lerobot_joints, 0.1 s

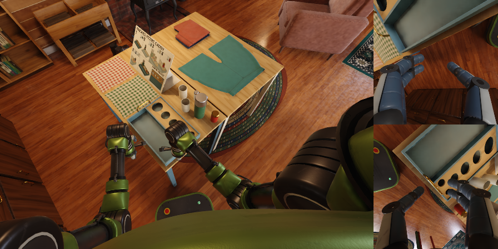R joints -30 -5 101 11 -109 34, 409 -36 957, 40 2 -92, 92 -5 40, 46, tips 0 -32 146, 12 31 147, -12 31 147. L joints -5 -2 94 1 -108 3, 475 186 937, 41 -2 -91, -91 3 -41, 45, tips 0 32 145, 12 -31 146, -12 -31 146. Torso joints 827. Base. Camera 93 -15 1813, 45 -11 -89, -23 -97 0
{"right_j1.pos": -30.1, "right_j2.pos": -4.7, "right_j3.pos": 100.6, "right_j4.pos": 11.0, "right_j5.pos": -108.6, "right_j6.pos": 34.1, "right_grip.pos": 37, "right_thumb_x.pos": 0.0, "right_thumb_y.pos": -32.0, "right_thumb_z.pos": 145.6, "right_index_x.pos": 11.5, "right_index_y.pos": 31.5, "right_index_z.pos": 147.1, "right_middle_x.pos": -11.5, "right_middle_y.pos": 31.5, "right_middle_z.pos": 147.1, "left_j1.pos": -5.1, "left_j2.pos": -1.8, "left_j3.pos": 94.3, "left_j4.pos": 1.1, "left_j5.pos": -108.4, "left_j6.pos": 3.0, "left_grip.pos": 36, "left_thumb_x.pos": 0.0, "left_thumb_y.pos": 31.7, "left_thumb_z.pos": 145.4, "left_index_x.pos": 11.5, "left_index_y.pos": -30.9, "left_index_z.pos": 146.4, "left_middle_x.pos": -11.5, "left_middle_y.pos": -30.9, "left_middle_z.pos": 146.4, "t1.pos": 826.9, "forward.pos": 0.0, "left.pos": 0.0, "turn_left.pos": 0.0}

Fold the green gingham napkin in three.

{"right_j1.pos": -30.1, "right_j2.pos": -4.6, "right_j3.pos": 100.4, "right_j4.pos": 11.0, "right_j5.pos": -108.6, "right_j6.pos": 34.0, "right_grip.pos": 37, "right_thumb_x.pos": 0.0, "right_thumb_y.pos": -32.3, "right_thumb_z.pos": 145.6, "right_index_x.pos": 11.5, "right_index_y.pos": 31.4, "right_index_z.pos": 147.1, "right_middle_x.pos": -11.5, "right_middle_y.pos": 31.4, "right_middle_z.pos": 147.1, "left_j1.pos": -5.1, "left_j2.pos": -1.7, "left_j3.pos": 94.1, "left_j4.pos": 1.1, "left_j5.pos": -108.3, "left_j6.pos": 3.0, "left_grip.pos": 36, "left_thumb_x.pos": 0.0, "left_thumb_y.pos": 31.3, "left_thumb_z.pos": 145.0, "left_index_x.pos": 11.5, "left_index_y.pos": -31.2, "left_index_z.pos": 146.5, "left_middle_x.pos": -11.5, "left_middle_y.pos": -31.2, "left_middle_z.pos": 146.5, "t1.pos": 826.9, "forward.pos": -6.0, "left.pos": 58.9, "turn_left.pos": -4.1}
